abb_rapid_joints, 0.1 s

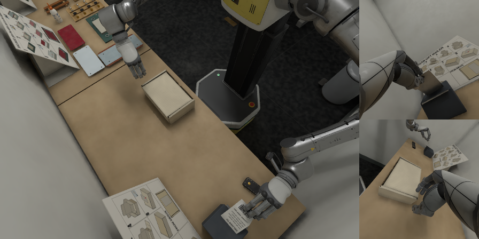R joints 42 44 -32 112 80 -78 -19, 593 -136 947, -4 2 -100, 22 97 2, 40, tips 14 23 134, 25 79 135, 7 79 135, -11 80 131. L joints 4 80 -32 103 114 37 -37, 637 580 948, 85 3 -53, -53 -2 -85, 0, tips 18 -47 133, 25 -57 135, 6 -57 135, -11 -51 129. Torso joints 740. Base. Camera 775 445 1654, -21 -34 -91, -78 62 -5
T_ROB_R: MoveAbsJ [41.6,44.1,-32.2,111.9,80.1,-78.1,-18.9], vmax, fine, tool0;
T_ROB_R: g_MoveTo 40.1;
T_ROB_R: Set_thumb [14.0,22.8,133.8];
T_ROB_R: Set_index [24.8,79.1,135.3];
T_ROB_R: Set_middle [6.8,79.2,135.1];
T_ROB_R: Set_ring [-11.2,79.9,131.3];
T_ROB_L: MoveAbsJ [4.5,80.1,-32.0,102.8,113.6,36.8,-36.6], vmax, fine, tool0;
T_ROB_L: g_MoveTo 0.0;
T_ROB_L: Set_thumb [18.0,-46.7,132.8];
T_ROB_L: Set_index [25.0,-57.4,134.7];
T_ROB_L: Set_middle [6.3,-57.5,135.1];
T_ROB_L: Set_ring [-11.4,-50.5,129.4];
Set_torso [740.0];
Set_base [0.0,0.0,0.0];

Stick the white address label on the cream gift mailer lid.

T_ROB_R: MoveAbsJ [41.6,44.1,-32.2,112.0,80.1,-78.1,-18.9], vmax, fine, tool0;
T_ROB_R: g_MoveTo 40.2;
T_ROB_R: Set_thumb [13.5,22.6,133.8];
T_ROB_R: Set_index [24.8,79.3,135.3];
T_ROB_R: Set_middle [6.8,79.4,135.1];
T_ROB_R: Set_ring [-11.1,79.7,131.3];
T_ROB_L: MoveAbsJ [4.5,80.0,-32.0,102.7,113.3,36.8,-36.4], vmax, fine, tool0;
T_ROB_L: Set_thumb [18.0,-71.7,120.8];
T_ROB_L: Set_index [21.6,-41.5,127.5];
T_ROB_L: Set_middle [5.4,-47.8,130.4];
T_ROB_L: Set_ring [-11.3,-50.4,129.1];
Set_base [0.1,0.1,0.0];
